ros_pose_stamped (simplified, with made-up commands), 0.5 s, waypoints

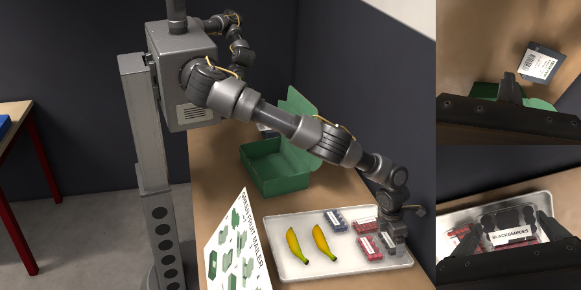R 606 -523 819, 17 -4 -98, -18 -98 0, 102. L 369 269 952, 20 0 -98, 98 0 20, 0. Base. Camera -151 -1258 1835, 20 81 -55, 96 -27 -5
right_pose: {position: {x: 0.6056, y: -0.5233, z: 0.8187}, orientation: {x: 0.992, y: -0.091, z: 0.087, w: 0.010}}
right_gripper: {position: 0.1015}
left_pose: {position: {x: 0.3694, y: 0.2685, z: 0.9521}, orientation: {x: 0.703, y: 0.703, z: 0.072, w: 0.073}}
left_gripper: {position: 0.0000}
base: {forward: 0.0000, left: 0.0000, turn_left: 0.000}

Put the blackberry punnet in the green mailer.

right_pose: {position: {x: 0.5818, y: -0.4809, z: 0.9009}, orientation: {x: 0.991, y: 0.103, z: 0.084, w: -0.007}}
right_gripper: {position: 0.0967}
left_pose: {position: {x: 0.3690, y: 0.2687, z: 0.9522}, orientation: {x: 0.703, y: 0.703, z: 0.073, w: 0.073}}
